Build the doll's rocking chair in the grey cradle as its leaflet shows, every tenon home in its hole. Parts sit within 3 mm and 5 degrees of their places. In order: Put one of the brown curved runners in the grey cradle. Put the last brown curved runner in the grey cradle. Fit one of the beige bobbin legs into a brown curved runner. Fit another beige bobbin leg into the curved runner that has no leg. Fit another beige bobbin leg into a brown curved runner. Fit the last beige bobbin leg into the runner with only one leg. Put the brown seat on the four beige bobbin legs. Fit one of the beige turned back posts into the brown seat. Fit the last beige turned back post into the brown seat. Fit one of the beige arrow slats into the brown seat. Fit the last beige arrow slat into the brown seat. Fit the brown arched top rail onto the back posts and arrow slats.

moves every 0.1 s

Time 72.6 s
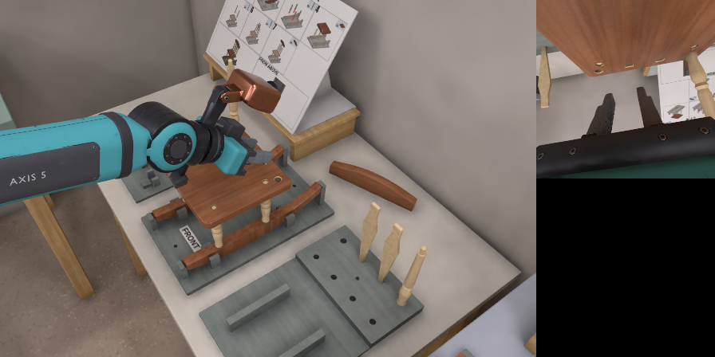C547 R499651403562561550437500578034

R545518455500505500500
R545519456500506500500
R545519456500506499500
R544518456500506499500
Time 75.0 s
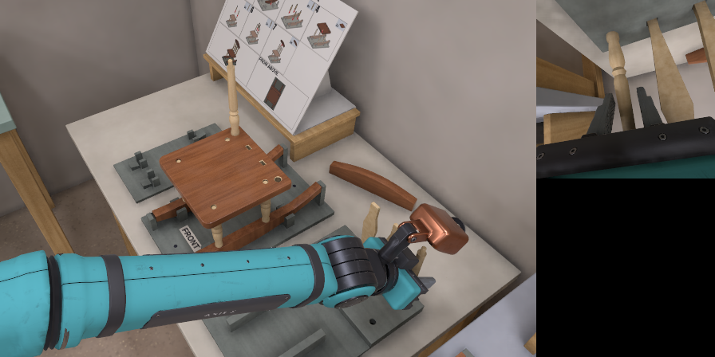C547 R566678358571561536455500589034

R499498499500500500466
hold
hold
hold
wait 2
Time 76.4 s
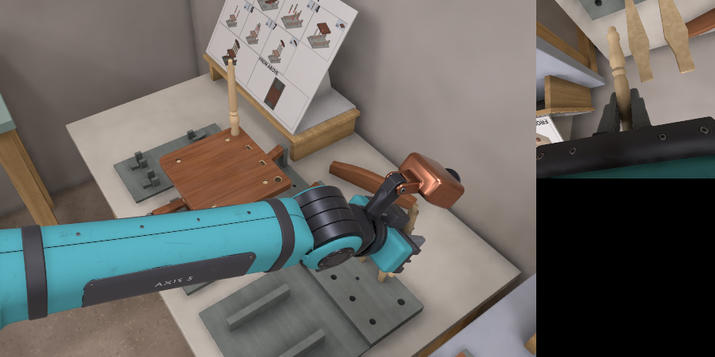C547 R555650359570560538453500588015

R456458515500497501500
R453465523500497501500
R453475533500497500500
R454483540500497500500
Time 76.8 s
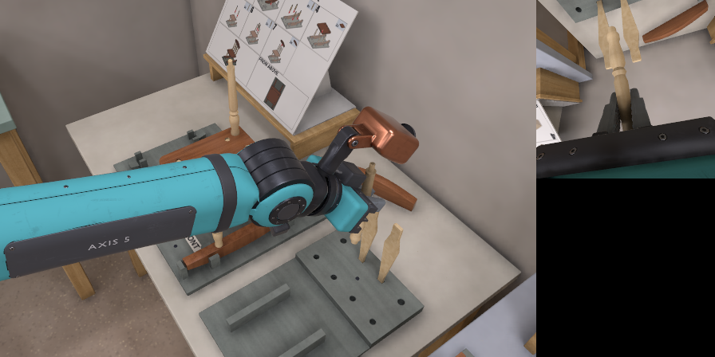C547 R539639368569561540449500586015

R456491545500497500500
R457496547500497500500
R458497547501497500500
R458497547501497500500
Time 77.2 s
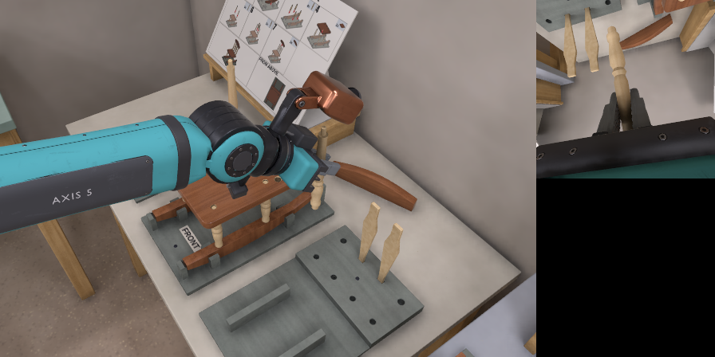C547 R523637386567560542447500585015

R460497545500497500500
R463498542500497500500
R471498533
R479498523500498500500
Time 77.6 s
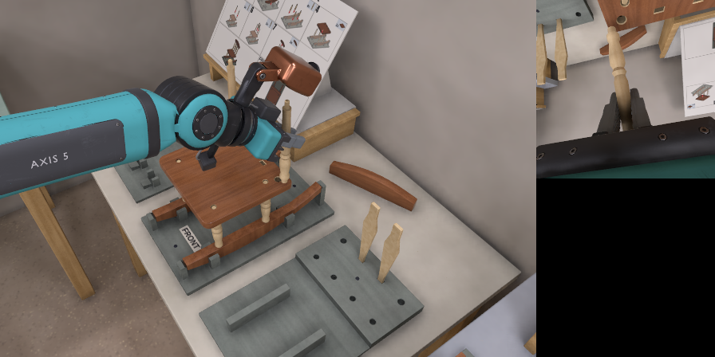C547 R511637400566560544444500583015

R488497512
hold
hold
hold
R499499499
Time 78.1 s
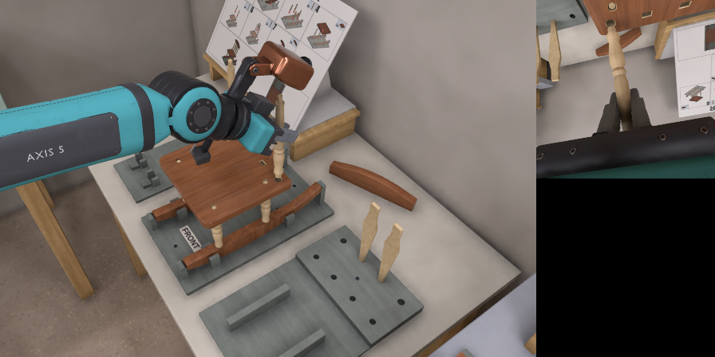C547 R509637403566561545443500582015

R499501499
R498503499
R498504500
R498504500
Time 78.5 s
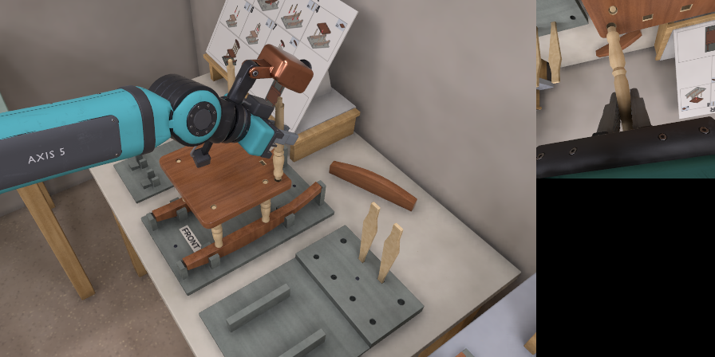C547 R509639402566561545443500582015

R499504500
R499504499
R499504499
R499505499
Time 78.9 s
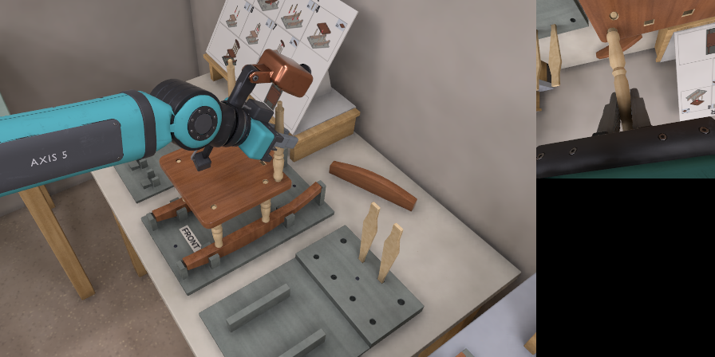C547 R509641402566561545443500582015

R499505500
R499504500
hold
R499501499
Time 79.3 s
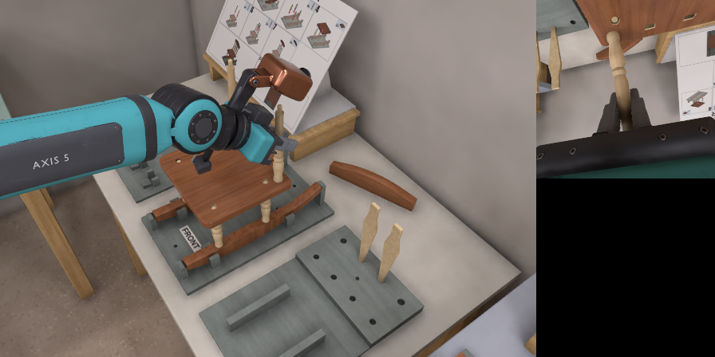C547 R509642402566560545443500582015

hold
hold
R499500500500500500519
R499499500
hold
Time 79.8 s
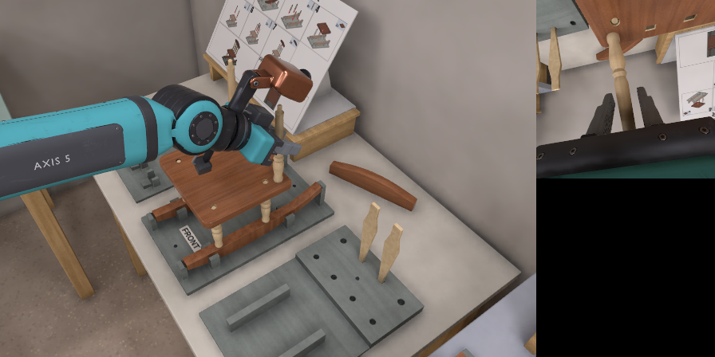C547 R509643403566561545443500582034

hold
hold
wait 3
R490497493
R480496486
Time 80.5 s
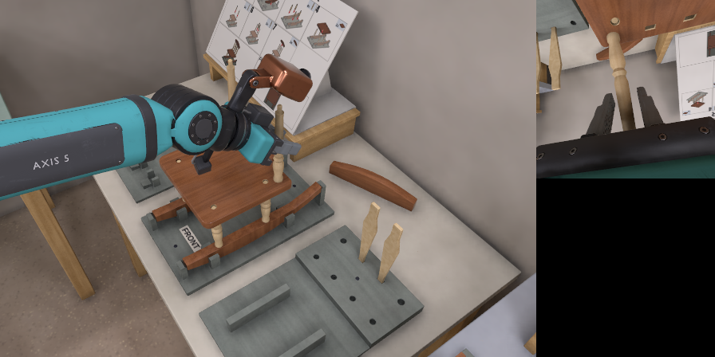C547 R509643402566561545443500582034

R471495475
R472497466
R493503459
R517508456
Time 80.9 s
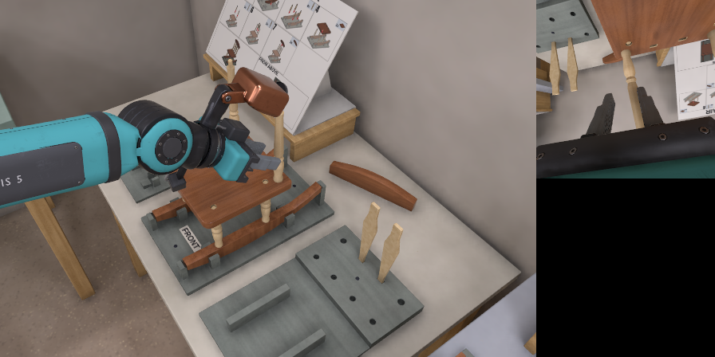C547 R500642391566560545443500582034

R536515458500501500500
R544517463501501500500
R547521471
R549524478501501499500
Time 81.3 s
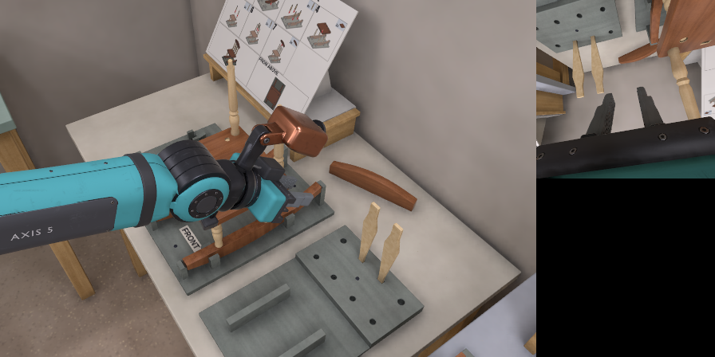C547 R516648377566560545444499583034

R550528487
R550529493
R548525500500501499500
R544521506
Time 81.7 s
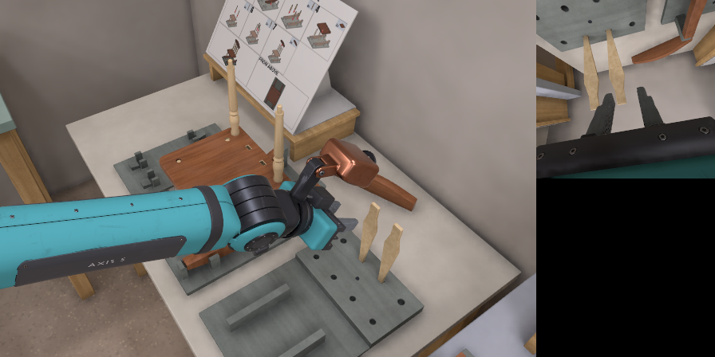C547 R535659374567559545445499583034

R538514513
R533509516
R526505516
R519503513
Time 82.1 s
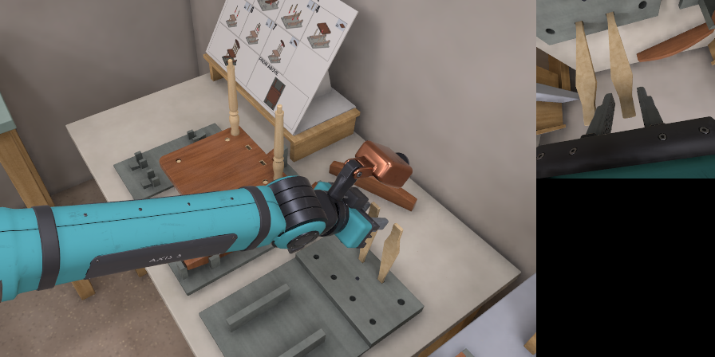C547 R548665379567559544445500583034

R510500508
hold
hold
R499498499
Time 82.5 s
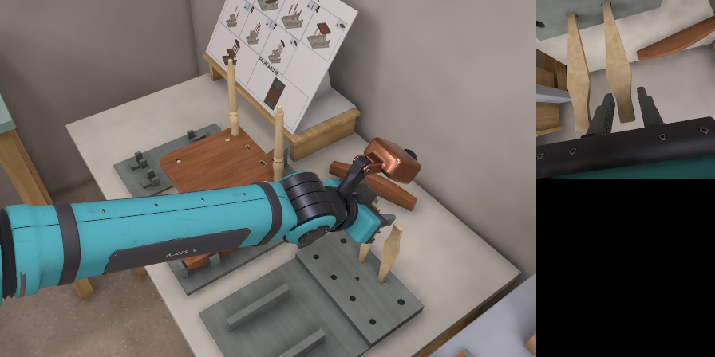C547 R551665381567559545445500584034

hold
R499498499500500500466
hold
hold
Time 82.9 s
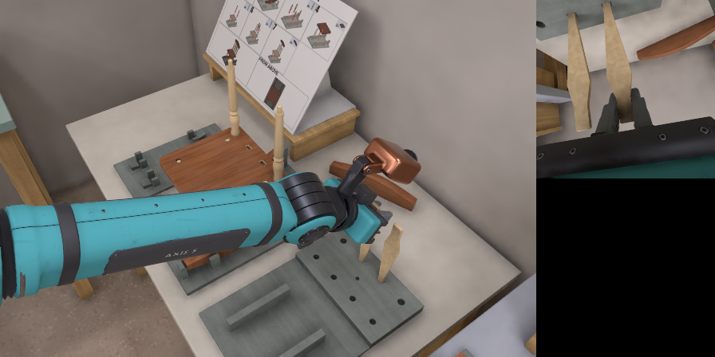C547 R551665381567559545445500584018

hold
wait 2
R499487500
R498474500
R494460499
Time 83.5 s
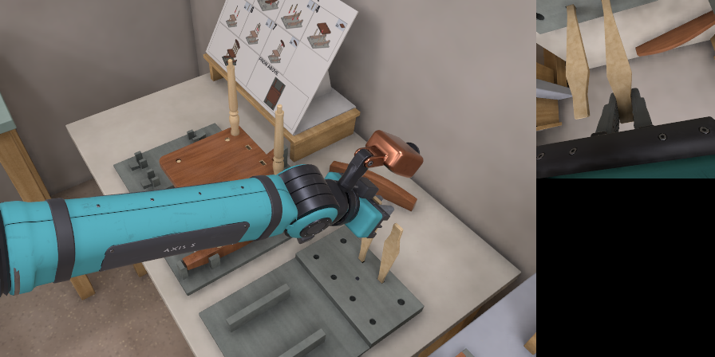C547 R551660381567559545445500584018

R488453499
R475451498
R463455498
R453458497
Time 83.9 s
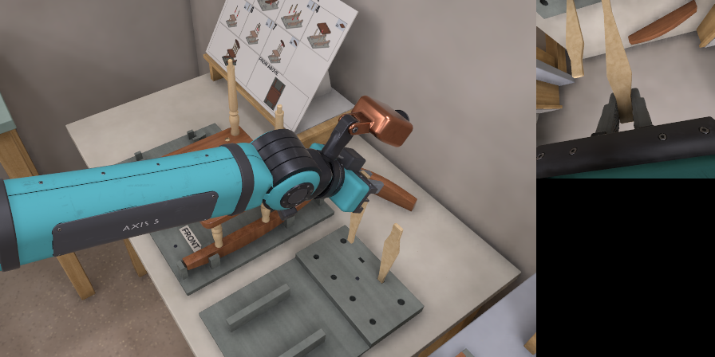C547 R541643381567559545445500584018

R449460498
R447462499500500500500
R446464502
R445469511
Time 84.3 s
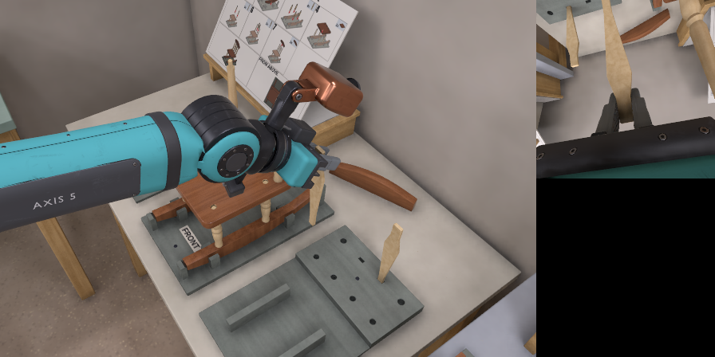C547 R522630381568559545445500584018

R446473520
R450481533
R453487541
R457493547
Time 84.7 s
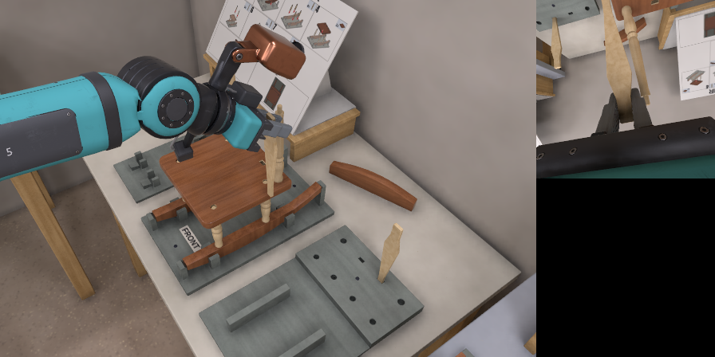C547 R504624394568559544445500584018

R459495549
R460496550
R463496551
R480498548
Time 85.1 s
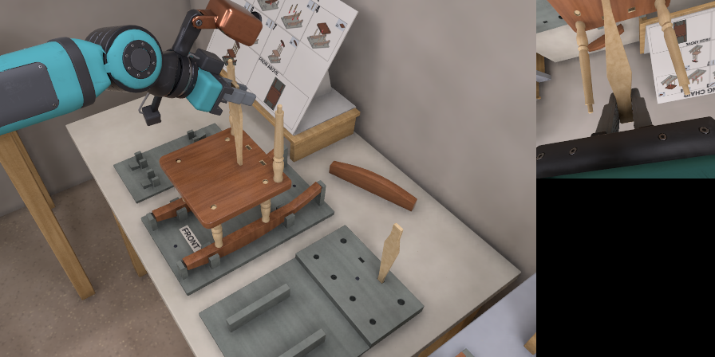C547 R490622412568559544445500584018

R499500544
R514502533
R517501520
R511498508
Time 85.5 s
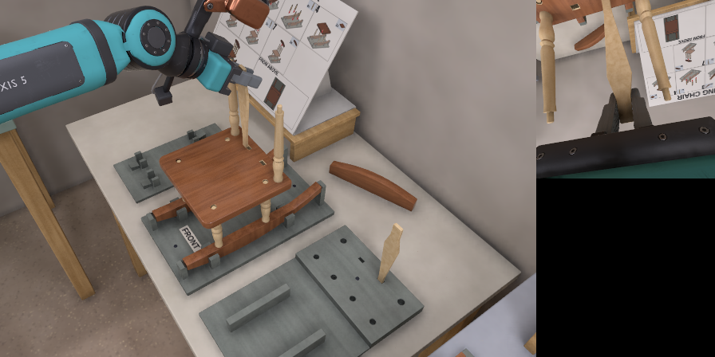C547 R494624424567559544445500584018

R505498502
hold
hold
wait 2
R498500499
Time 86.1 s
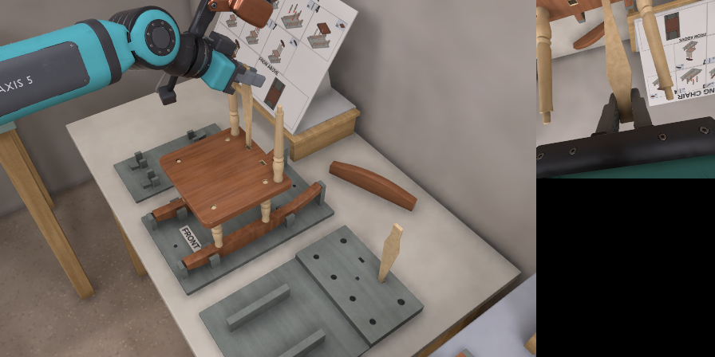C547 R495624424567559545445500584018

R498502500500500499500
R498503500
R498504500
R498504499
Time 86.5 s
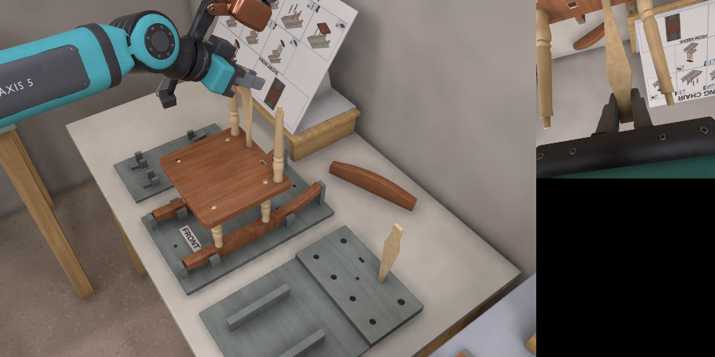C547 R495625424568558544445500584018

R498504499
R499505499
R499505499
R499504500
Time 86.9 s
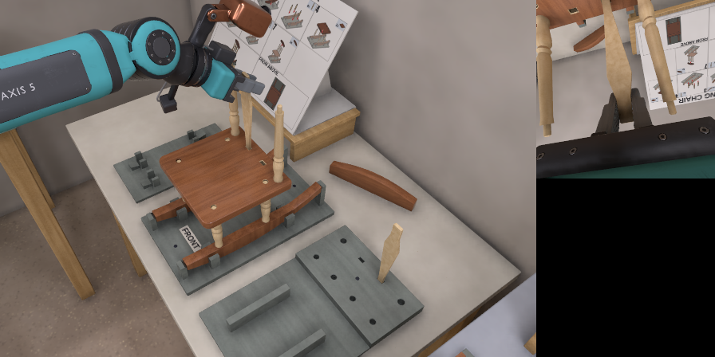C547 R495628424568559545445500584018

R499503500
hold
R499500499
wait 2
R499499500500500500516
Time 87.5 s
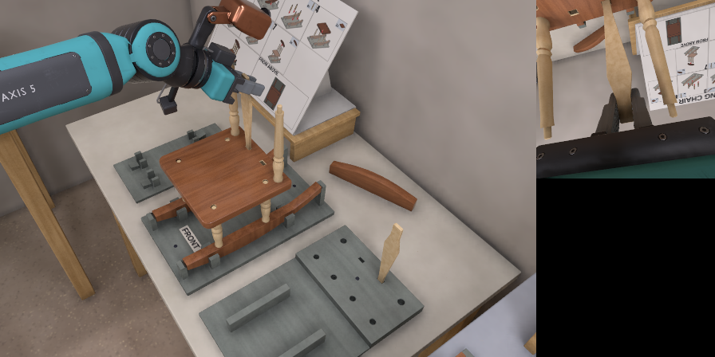C547 R495628424568558545445500584018

R499498500
hold
hold
hold
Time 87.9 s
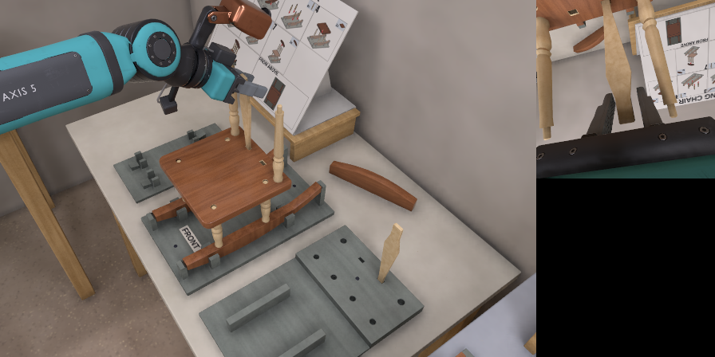C547 R495628424568558545445500584034

hold
hold
hold
R489497493
R479496485
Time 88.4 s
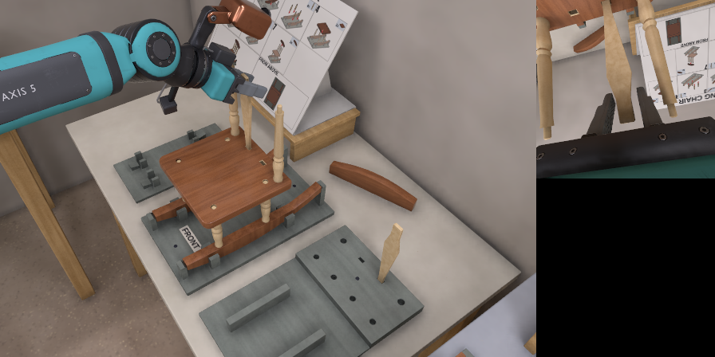C547 R494628424568559545445500584034

R471495472
R473497463
R494501456
R517504452
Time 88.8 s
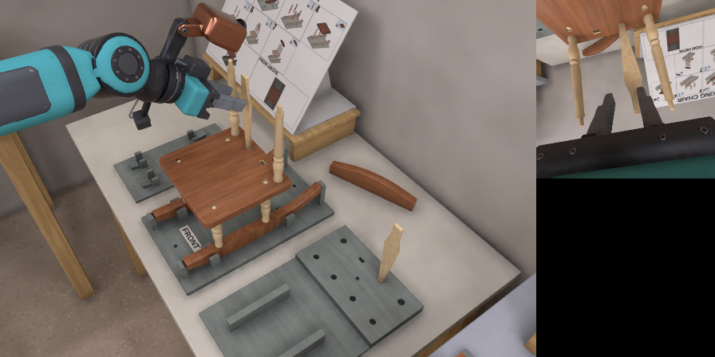C547 R486627411568558545445500583034

R534507450
R539507450
R539506449
R539507450
